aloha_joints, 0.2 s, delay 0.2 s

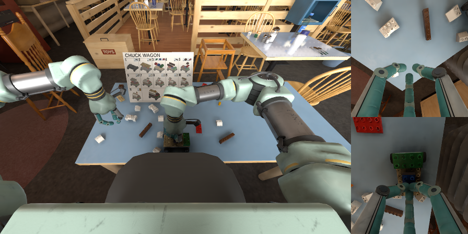R joints 85 14 -94 117 -131 106 101, 370 3 800, 0 0 -100, -85 53 0, 0, tips 0 -8 144, 6 3 143, -7 4 143. L joints 98 58 -98 120 -120 105 -74, 420 280 861, 0 0 -100, -23 -97 0, 16, tips 0 16 146, 14 -8 146, -13 -8 147. Torso joints 263. Base. Head 0 52. Camera 101 2 1292, 62 0 -79, 0 -100 0
[1.706, 1.007, -1.710, 2.094, -2.099, 1.831, -1.297, 0.11, 0.000, 0.016, 0.146, 0.014, -0.008, 0.146, -0.013, -0.008, 0.147, 1.478, 0.241, -1.639, 2.037, -2.286, 1.856, 1.767, 0.00, 0.000, -0.008, 0.144, 0.006, 0.003, 0.143, -0.007, 0.004, 0.143, 0.263, 0.000, 0.000, 0.000, -0.001, 0.901]

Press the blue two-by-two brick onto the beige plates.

[1.705, 1.005, -1.710, 2.091, -2.098, 1.830, -1.299, 0.11, 0.000, 0.016, 0.146, 0.014, -0.008, 0.146, -0.013, -0.008, 0.147, 1.453, 0.240, -1.659, 2.025, -2.309, 1.838, 1.769, 0.07, 0.000, -0.013, 0.146, 0.011, 0.007, 0.147, -0.011, 0.007, 0.147, 0.263, 0.000, 0.000, 0.000, 0.002, 0.900]
